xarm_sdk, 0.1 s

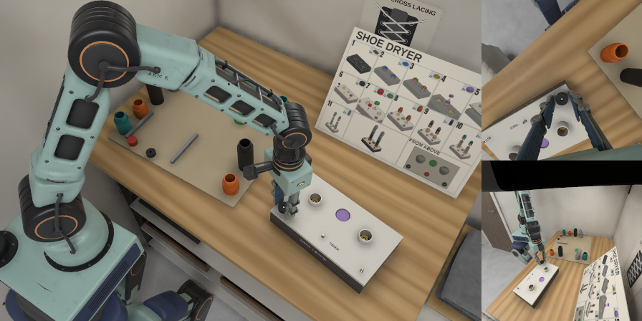R 352 -332 884, 0 0 -100, 48 88 0, 36. Base. Camera -115 -528 1746, 49 33 -81, 52 -86 -4
arm.set_servo_cartesian([351.5, -331.9, 884.3, -179.8, 0.0, 151.2])
arm.set_gripper_position(223)
base.move(0.0, 0.0, 0.0)

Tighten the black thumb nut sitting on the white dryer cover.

arm.set_servo_cartesian([351.5, -331.9, 884.3, -179.8, 0.0, 178.7])
base.move(-0.1, -0.1, 0.0)
